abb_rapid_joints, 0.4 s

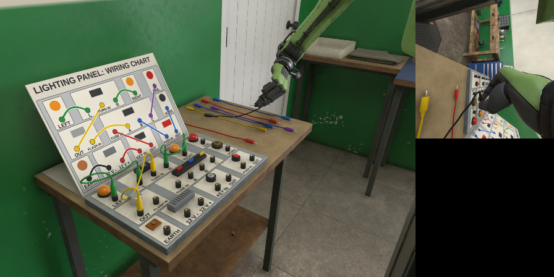R joints -56 81 79 58 -17, 300 -452 945, 72 16 -68, -15 99 7, 1, tips 15 36 125, 16 59 126, 7 45 63, -10 43 56. Torso joints 825. Camera 470 531 1332, 0 -88 -47, -100 -1 1
MoveAbsJ [-55.6,81.0,79.4,57.7,-17.4], vmax, fine, tool0;
g_MoveTo 0.7;
Set_thumb [15.0,36.3,124.7];
Set_index [15.6,58.8,125.7];
Set_middle [6.6,45.2,62.8];
Set_ring [-9.9,42.7,55.9];
Set_torso [824.7];

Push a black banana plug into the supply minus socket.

MoveAbsJ [-55.5,81.0,79.3,57.8,-17.3], vmax, fine, tool0;
g_MoveTo 0.1;
Set_thumb [16.0,50.5,120.1];
Set_index [17.6,44.8,120.7];
Set_middle [6.6,45.0,63.4];
Set_ring [-9.9,42.0,56.5];
Set_torso [872.5];
